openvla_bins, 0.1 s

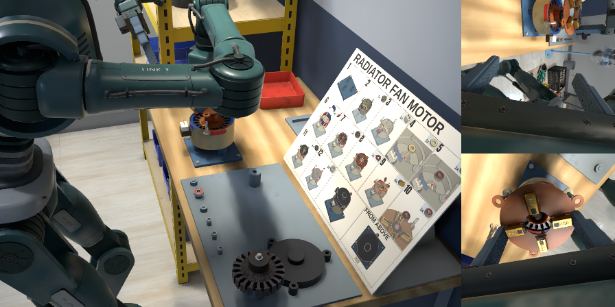R -44 -129 1164, -1 82 57, -48 50 -72, 95. L -206 -257 1291, 40 89 -23, -4 -24 -97, 110. Base. Camera 711, 1 -82 -57

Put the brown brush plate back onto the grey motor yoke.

129 129 128 128 128 128 206 128 128 128 128 128 128 255 128 128 128
